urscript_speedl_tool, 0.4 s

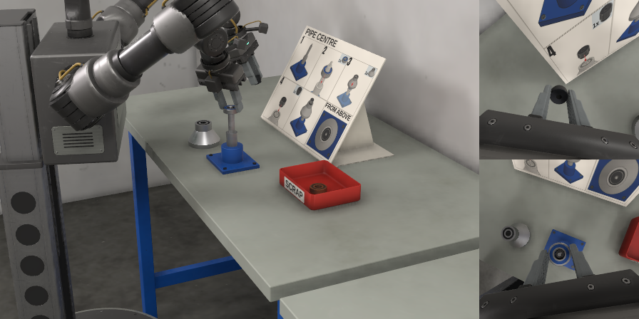R -34 597 1808, 23 91 35, 84 0 -54, 39. L 34 629 2159, 39 92 5, -39 21 -90, 28. Base. Camera 754, -1 38 92, 100 2 0

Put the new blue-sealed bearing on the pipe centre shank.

speedl(in_tool([-0.034, 0.000, 0.073, 0.00, 0.00, 0.00]), a=5) # right
rq_move(186) # right
speedl(in_tool([0.000, 0.000, 0.000, 0.00, 0.00, 0.00]), a=5) # left
rq_move(211) # left
set_base([0.000, 0.000, 0.000])
